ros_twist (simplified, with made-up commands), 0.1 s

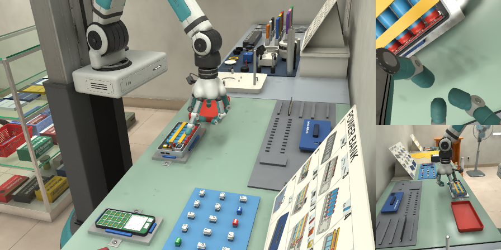R 482 -61 827, 1 -4 -100, 98 17 0, 23, tips 0 -20 133, 112 -37 129, 11 15 133, -11 16 133, -110 -35 132. Base. Camera 972 -1015 1343, -46 77 -44, 87 48 -7

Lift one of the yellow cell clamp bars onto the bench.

twist: {linear: {x: -0.162, y: -0.074, z: -0.005}, angular: {x: 0.00, y: 0.00, z: 0.00}}
gripper: {position: 0.016}
thumb: {thumb_x: 0.000, thumb_y: 0.016, thumb_z: 0.004}
index: {index_x: 0.000, index_y: 0.000, index_z: 0.000}
middle: {middle_x: 0.000, middle_y: 0.000, middle_z: 0.000}
ring: {ring_x: 0.000, ring_y: 0.000, ring_z: 0.000}
little: {little_x: 0.000, little_y: 0.000, little_z: 0.000}
cmd_vel: {linear: {x: 0.000, y: 0.000}, angular: {z: 0.00}}
